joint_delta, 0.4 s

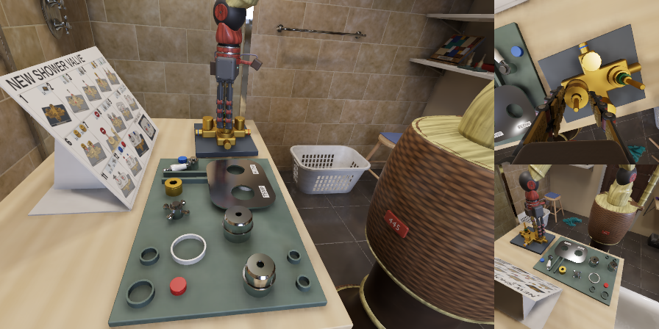R joints 40 29 32 77 0 42 -21, 513 -409 99, -1 1 -100, -33 -94 -1, 45. Torso joints 258. Camera 631 310 372, -23 -83 -51, -97 22 8

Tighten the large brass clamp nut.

R499499501501496498504490
